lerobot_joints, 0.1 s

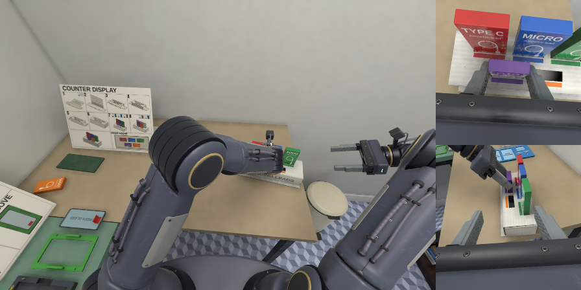R joints 24 37 -36 73 -123 -108 -137, 451 -397 983, 23 89 -39, 97 -25 0, 76. L joints -55 56 -11 89 -58 29 80, 506 -172 887, 60 -14 -79, -23 -97 0, 52. Torso joints 454. Base. Head 2 47. Camera 52 0 1467, 68 2 -73, 3 -100 0
{"right_j1.pos": 24.5, "right_j2.pos": 36.7, "right_j3.pos": -35.6, "right_j4.pos": 73.1, "right_j5.pos": -123.4, "right_j6.pos": -108.4, "right_j7.pos": -136.5, "right_grip.pos": 69, "left_j1.pos": -54.7, "left_j2.pos": 55.9, "left_j3.pos": -10.6, "left_j4.pos": 88.9, "left_j5.pos": -57.6, "left_j6.pos": 29.5, "left_j7.pos": 80.3, "left_grip.pos": 48, "t1.pos": 453.6, "forward.pos": 0.0, "left.pos": 0.0, "turn_left.pos": 0.0, "pan.pos": 1.7, "tilt.pos": 47.1}

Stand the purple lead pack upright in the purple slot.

{"right_j1.pos": 24.5, "right_j2.pos": 36.7, "right_j3.pos": -35.6, "right_j4.pos": 73.1, "right_j5.pos": -123.4, "right_j6.pos": -108.4, "right_j7.pos": -136.5, "right_grip.pos": 69, "left_j1.pos": -54.7, "left_j2.pos": 55.9, "left_j3.pos": -10.6, "left_j4.pos": 88.9, "left_j5.pos": -57.6, "left_j6.pos": 29.5, "left_j7.pos": 80.3, "left_grip.pos": 59, "t1.pos": 453.6, "forward.pos": -0.1, "left.pos": -0.1, "turn_left.pos": 0.0, "pan.pos": 1.8, "tilt.pos": 47.1}
